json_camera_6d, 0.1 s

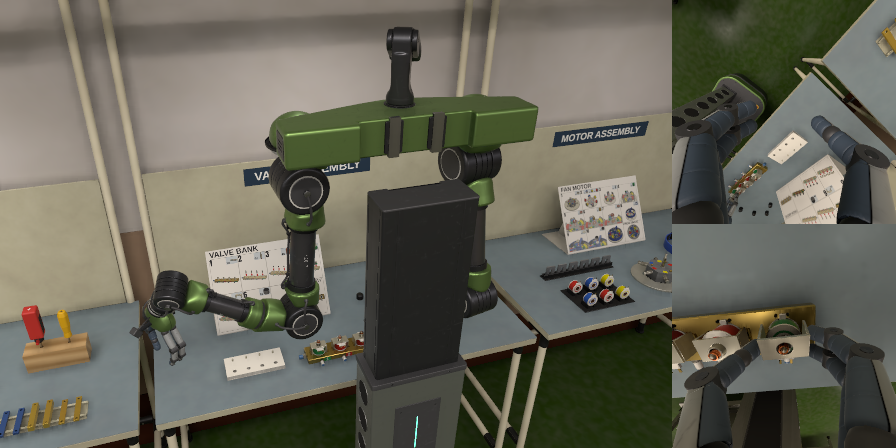R 159 360 1904, 0 87 49, 96 -14 25, 46, tips 0 -31 145, 12 32 147, -12 32 147. L -440 331 1431, 0 88 48, -79 -29 54, 60, tips 0 39 145, 12 -38 146, -12 -38 147. Base. Camera 2111, 0 -88 -48
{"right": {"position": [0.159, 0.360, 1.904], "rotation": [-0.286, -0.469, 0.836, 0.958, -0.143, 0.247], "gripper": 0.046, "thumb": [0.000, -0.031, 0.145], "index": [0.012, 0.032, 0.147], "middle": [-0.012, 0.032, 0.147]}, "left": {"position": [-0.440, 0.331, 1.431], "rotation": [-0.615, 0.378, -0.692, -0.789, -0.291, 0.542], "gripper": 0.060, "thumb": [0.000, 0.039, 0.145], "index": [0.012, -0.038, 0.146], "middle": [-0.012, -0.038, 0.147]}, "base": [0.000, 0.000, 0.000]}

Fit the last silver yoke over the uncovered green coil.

{"right": {"position": [0.158, 0.362, 1.907], "rotation": [-0.285, -0.403, 0.870, 0.958, -0.141, 0.249], "gripper": 0.031, "thumb": [0.000, -0.006, 0.137], "index": [0.012, 0.010, 0.141], "middle": [-0.012, 0.009, 0.141]}, "left": {"position": [-0.440, 0.331, 1.431], "rotation": [-0.615, 0.377, -0.693, -0.789, -0.290, 0.542], "gripper": 0.060, "thumb": [0.000, 0.039, 0.145], "index": [0.012, -0.037, 0.146], "middle": [-0.012, -0.038, 0.147]}, "base": [0.000, 0.000, 0.000]}
